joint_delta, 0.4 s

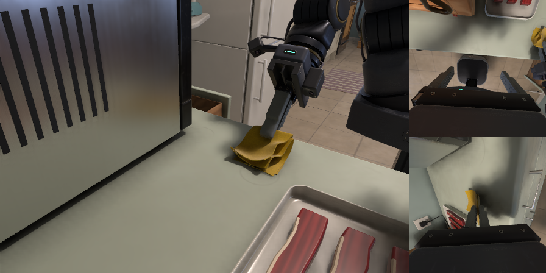R joints -1 19 -16 123 0 -10 70, 511 -294 912, 71 0 -71, -71 0 -71, 6. L joints -42 38 -3 73 -14 82 43, 444 -45 1054, 0 0 -100, 0 -100 0, 110. Torso joints 471. Camera 902 -153 1130, -72 -48 -49, -57 82 2

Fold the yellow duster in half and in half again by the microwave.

R516502511518491480503501
